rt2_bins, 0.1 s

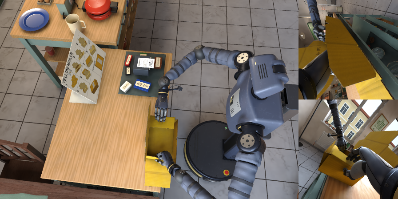R 485 27 938, 0 61 -80, -2 80 61, 34, tips 16 28 122, 21 75 124, 4 80 124, -13 81 122, -28 82 110. L 496 271 878, 76 0 -65, 1 100 0, 0, tips 14 -39 124, 17 -50 125, 6 -45 63, -10 -43 56, -22 -42 51. Base. Camera 472 551 2304, 8 -42 -90, -99 -13 -3

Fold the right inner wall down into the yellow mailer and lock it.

0 128 128 128 132 129 128 183 128 124 129 128 129 129 128 128 128 128 127 128 128 127 128 128 128 128 128 128 128 255 128 128 128 128 128 128 128 128 128 128 128 128 128 128 128 128 128 128
